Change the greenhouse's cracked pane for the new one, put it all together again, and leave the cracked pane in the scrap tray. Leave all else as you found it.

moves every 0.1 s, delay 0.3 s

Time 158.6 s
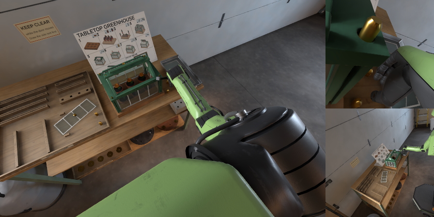C561 R513672390500600500505500600021t515529624i524565625m506565625r490540566e544618298

R501485500500502500500
hold
hold
hold
R499500500
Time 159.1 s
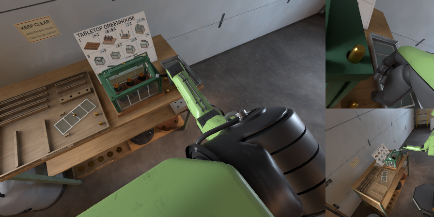C561 R513667390500600500507500600021t515529624i524565625m506565625r490540566e545617299

hold
R499500500
R499500500
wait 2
B499500497
B497500490
B494500478
R501499499 B491500466
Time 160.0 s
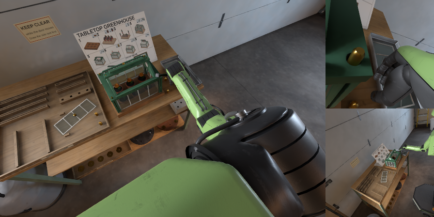C561 R513667390500600500507500600021t515529624i524565625m506565625r490540566e545617299

B487501455
R502500499 B484501446
B482501439
B481501432
B479501426
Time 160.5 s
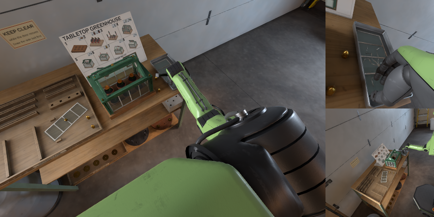C561 R513667390500600500507500600021t515529624i524565625m506565625r490540566e545617298

B478502422
R501499499 B477502420
B478502421
B478502423
B479502426
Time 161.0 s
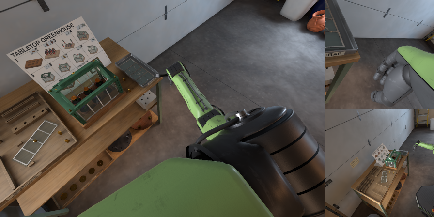C561 R513668390500600500507500600021t515529624i524565625m506565625r490540566e548617296

B480502432
B482501438
B484501446
R499500501 B487501455
R498500501 B490501465
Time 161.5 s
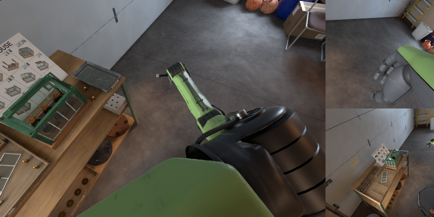C561 R513667390500600500507500600021t515529624i524565625m506565625r490540566e547618297

B493501476
B497500487
R499500500 B503500500
B515501515
B529501529
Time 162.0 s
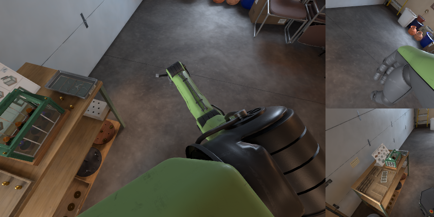C561 R513667390500600500507500600021t515529624i524565625m506565625r490540566e545618299

R497501503 B543502539
R497502504 B553502548
B559503556
B561503559
R499499499 B560503559
